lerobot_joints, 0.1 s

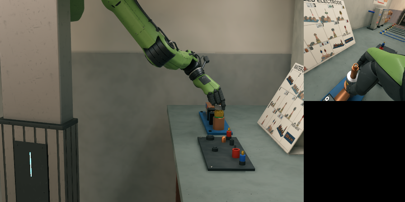R joints -7 41 88 -95 146, 329 -558 111, 28 -30 -91, -74 -68 0, 27, tips 15 18 124, 15 76 125, 6 43 72, -10 40 64. Torso joints 914. Base. Camera -1622 -938 560, 92 31 -22, 32 -95 1
{"j1.pos": -7.3, "j2.pos": 40.9, "j3.pos": 87.8, "j4.pos": -95.1, "j5.pos": 145.7, "grip.pos": 28, "thumb_x.pos": 14.7, "thumb_y.pos": 17.6, "thumb_z.pos": 124.0, "index_x.pos": 14.9, "index_y.pos": 76.1, "index_z.pos": 125.4, "middle_x.pos": 5.9, "middle_y.pos": 43.2, "middle_z.pos": 72.2, "ring_x.pos": -9.8, "ring_y.pos": 40.4, "ring_z.pos": 63.8, "t1.pos": 914.3, "forward.pos": 0.0, "left.pos": 0.0, "turn_left.pos": 0.0}

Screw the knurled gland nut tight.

{"j1.pos": -15.7, "j2.pos": 44.7, "j3.pos": 93.2, "j4.pos": -84.7, "j5.pos": 142.0, "grip.pos": 27, "thumb_x.pos": 14.6, "thumb_y.pos": 18.3, "thumb_z.pos": 124.6, "index_x.pos": 15.3, "index_y.pos": 75.6, "index_z.pos": 125.8, "middle_x.pos": 6.0, "middle_y.pos": 43.1, "middle_z.pos": 73.6, "ring_x.pos": -9.5, "ring_y.pos": 40.1, "ring_z.pos": 65.3, "t1.pos": 914.3, "forward.pos": -0.1, "left.pos": 0.0, "turn_left.pos": 0.0}
